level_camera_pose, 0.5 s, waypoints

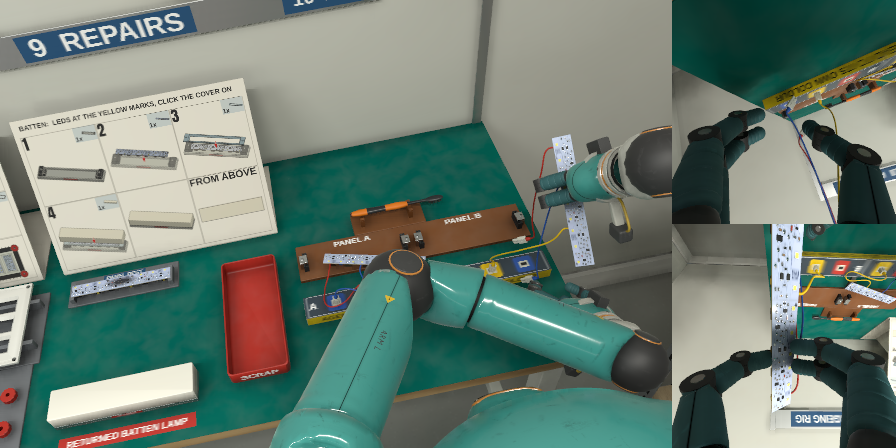R 262 656 595, -12 78 61, -97 4 -24, 16, tips 0 -19 129, 12 14 131, -12 15 131. L 258 837 536, -14 56 81, -92 -37 10, 40, tips 0 29 145, 12 -29 147, -12 -29 147. Base. Camera 910, -8 76 64, 99 10 0
R565664399488578561403504476016t500500500i500500500m500500500 L565709384486556581408463510040t500500500i500500500m500500500 B500500500

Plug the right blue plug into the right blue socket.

R565664399488578561403504476001t500504498i500499500m500495497 L564709384486556581408463510041
